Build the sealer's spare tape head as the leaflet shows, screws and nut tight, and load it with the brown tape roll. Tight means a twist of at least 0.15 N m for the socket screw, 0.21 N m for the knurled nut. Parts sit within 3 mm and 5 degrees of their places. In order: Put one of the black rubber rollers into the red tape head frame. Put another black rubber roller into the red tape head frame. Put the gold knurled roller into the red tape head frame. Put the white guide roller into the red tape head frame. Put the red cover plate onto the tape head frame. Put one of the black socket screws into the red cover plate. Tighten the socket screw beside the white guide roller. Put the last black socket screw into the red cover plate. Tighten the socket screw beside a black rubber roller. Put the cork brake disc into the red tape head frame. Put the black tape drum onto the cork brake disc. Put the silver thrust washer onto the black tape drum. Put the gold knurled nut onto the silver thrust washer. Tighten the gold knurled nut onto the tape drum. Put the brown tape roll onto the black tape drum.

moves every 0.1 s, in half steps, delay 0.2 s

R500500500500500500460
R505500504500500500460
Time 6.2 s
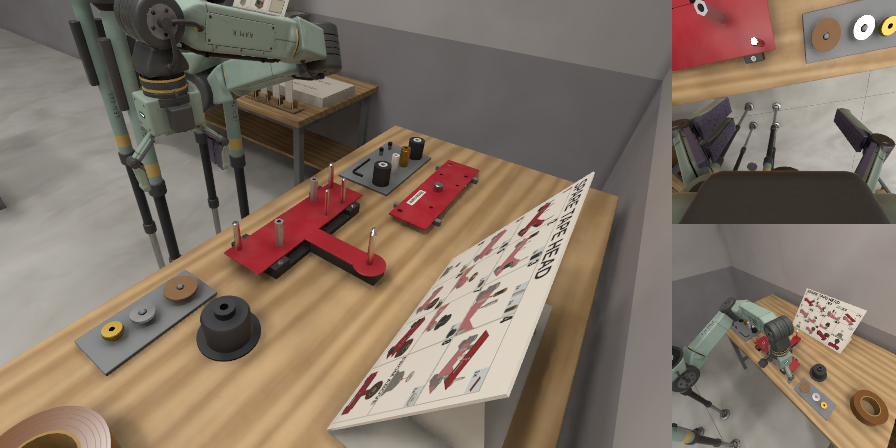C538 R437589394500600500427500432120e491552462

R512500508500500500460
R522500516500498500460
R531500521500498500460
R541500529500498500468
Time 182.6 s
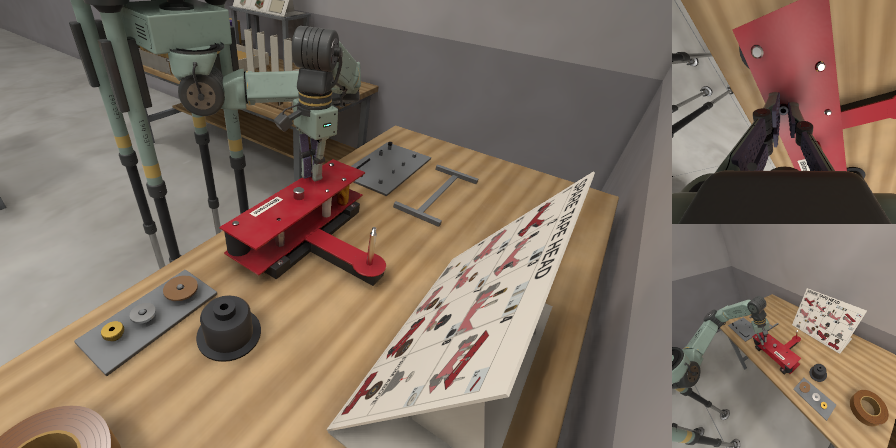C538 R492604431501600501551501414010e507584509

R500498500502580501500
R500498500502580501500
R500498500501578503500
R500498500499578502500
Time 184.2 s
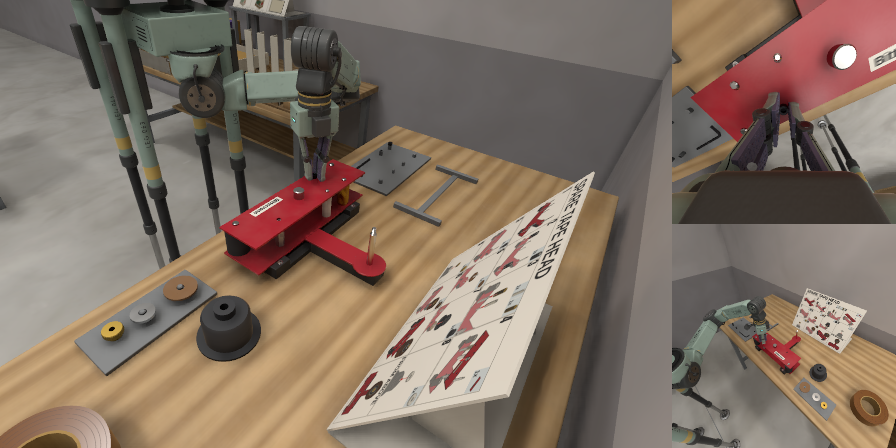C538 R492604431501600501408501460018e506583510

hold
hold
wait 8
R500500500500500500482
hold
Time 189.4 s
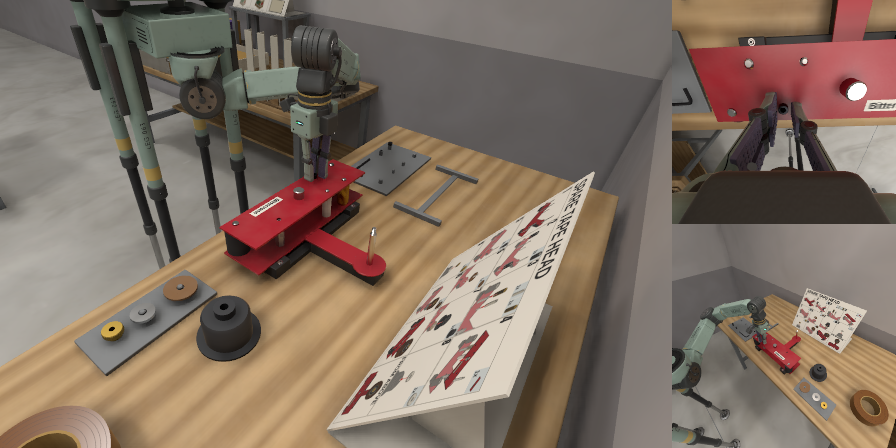C538 R492604431501600501447501415018e505578513

R502498501500438500500
R499498502500438500500
R499500502500440500500
R500500500499440497500
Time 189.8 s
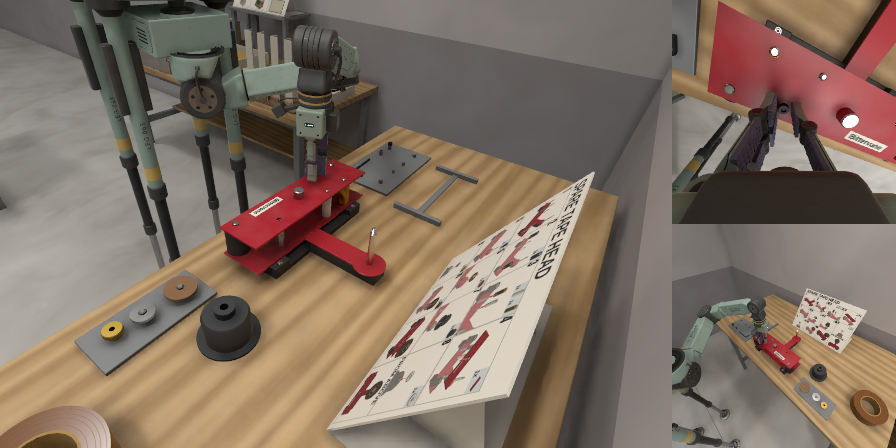C538 R492604431500600501491501400018e505574514

R501500498499440497500
R500500500500440500500
R500500500500438500500
R500500500498440499500
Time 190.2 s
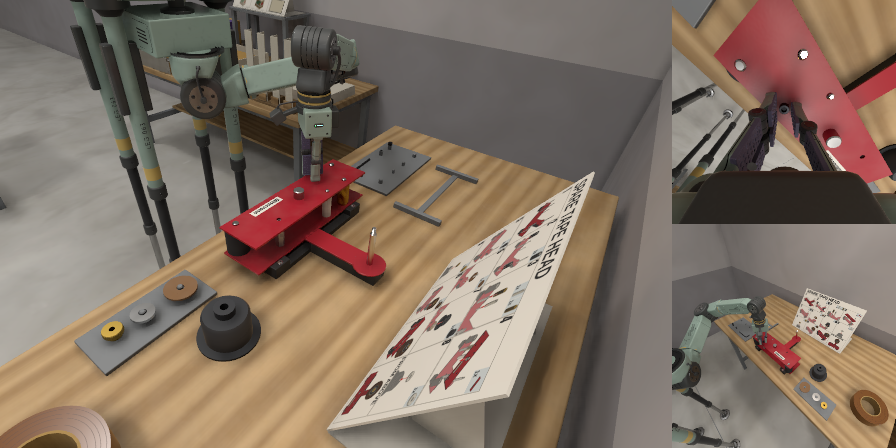C538 R492604431501600501530501405018e504570516

R500500500498438499500
R500500500500438500500
R500500500500440500500
R500500500498438499500
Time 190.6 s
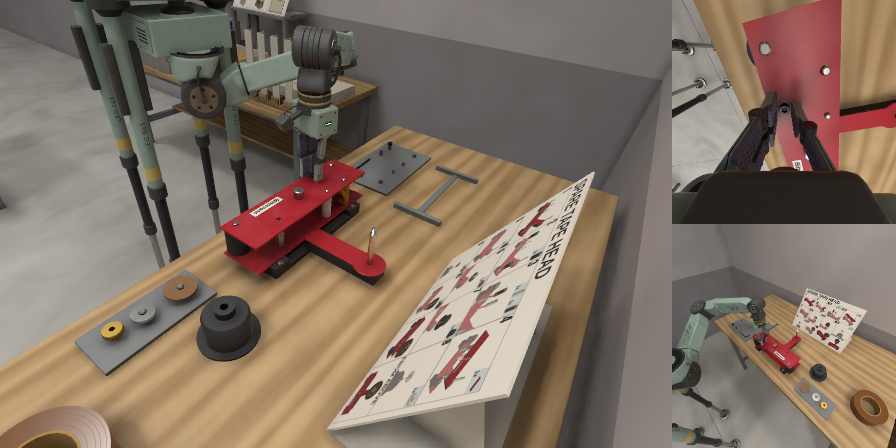C538 R492604431501600501574500432018e502564517

R500500500498438499500
R500500500500438500500
R500498500500440500500
R500498500500438500500
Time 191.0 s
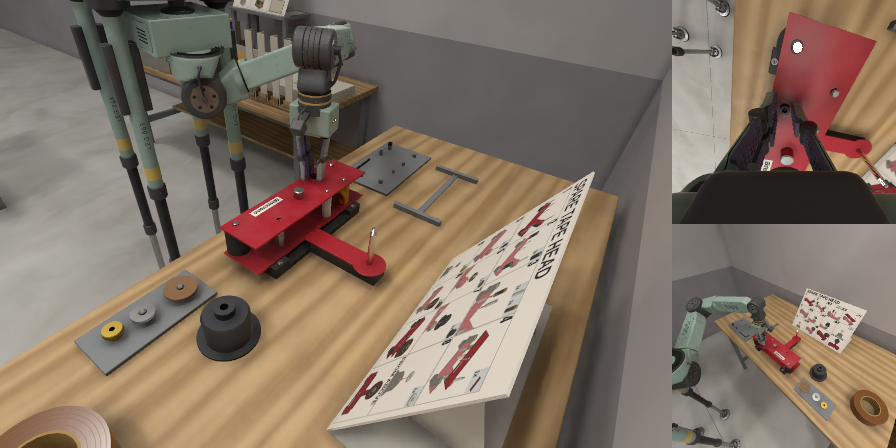C538 R492604431500600501596500473018e500559519

R500500500498438499500
R502500501499438497500
R500500500500440500500
R498500499500454500500
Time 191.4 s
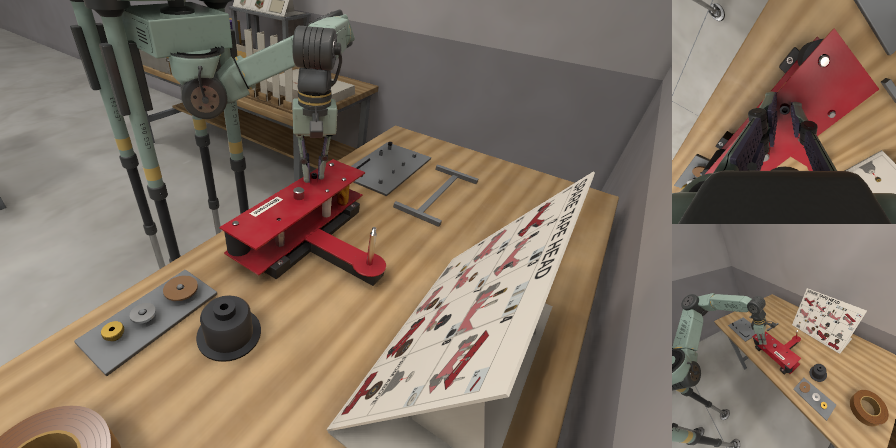C538 R492604431501600501598499520018e497553520

R500500500500478500500
hold
hold
hold
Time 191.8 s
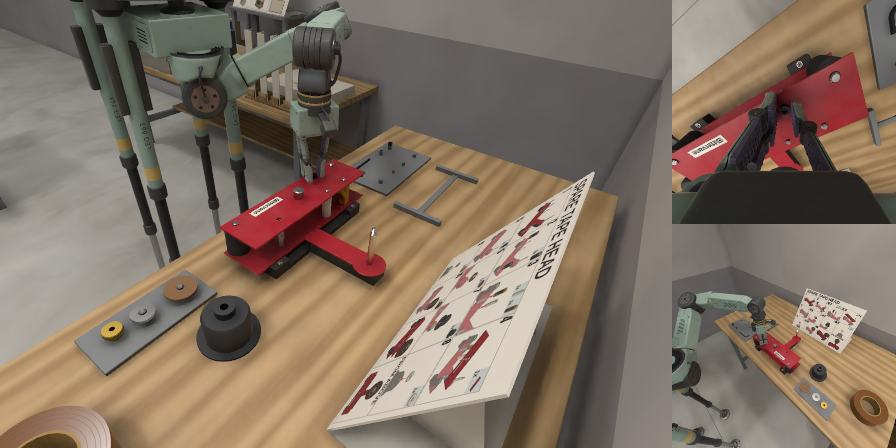C538 R492604431501600501592499540018e496551520

hold
hold
hold
R500500500500500500482
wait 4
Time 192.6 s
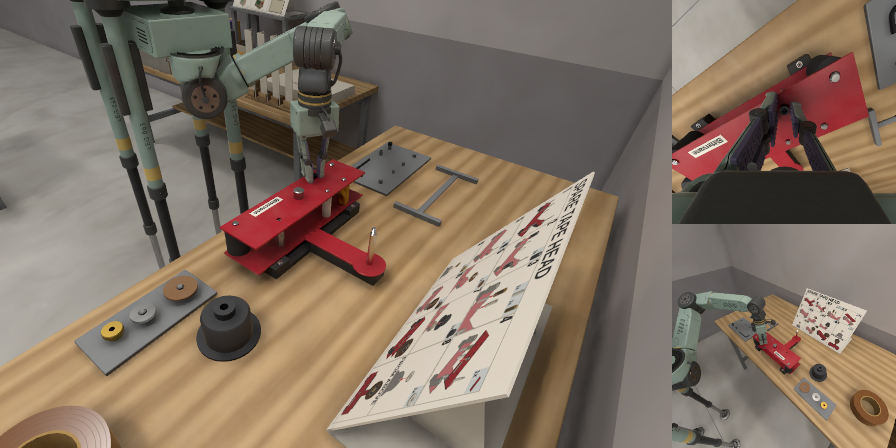C538 R492604431501600501592499540012e496551520

hold
hold
R500500500
hold
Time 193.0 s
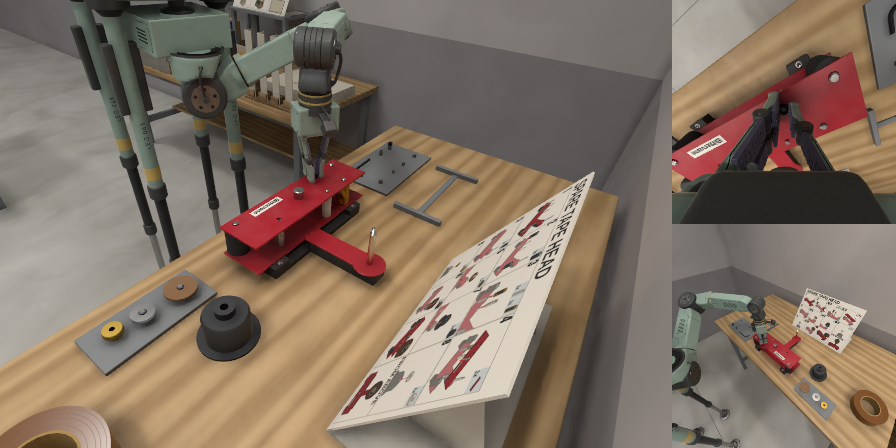C538 R492604431501600501592499540011e496551520

hold
hold
hold
hold
R500500500500500500500
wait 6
R500500500500506500500
R500500500500520500500
R500500500500528500500
